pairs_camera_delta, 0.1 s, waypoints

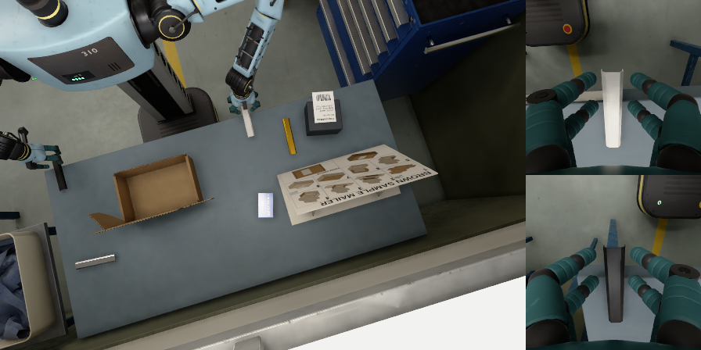R -776 -57 1102, 0 13 99, 95 -31 4, 35, tips 18 -26 131, 19 26 131, -19 26 131, -19 -26 131. L -69 -260 1128, 0 13 99, 98 -21 3, 35, tips 19 26 131, 19 -26 131, -19 -26 131, -19 25 131. Base. Camera 1110, 0 -13 -99

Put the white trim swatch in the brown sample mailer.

R: position x=-5 y=-12 z=+14 rotation rx=+0.1 ry=-0.1 rz=-0.9 grip=-2 thumb thumb_x=+0 thumb_y=+1 thumb_z=+0 index index_x=+0 index_y=+0 index_z=+0 middle middle_x=+0 middle_y=-1 middle_z=+0 ring ring_x=+0 ring_y=+0 ring_z=+0 | L: position x=-4 y=-9 z=+14 rotation rx=+0.0 ry=-0.1 rz=+0.1 grip=-1 thumb thumb_x=+0 thumb_y=+0 thumb_z=+0 index index_x=+0 index_y=+0 index_z=+0 middle middle_x=+0 middle_y=+1 middle_z=+0 ring ring_x=+0 ring_y=-1 ring_z=+0 | base forward=+0 left=+0 turn_left=+0.0
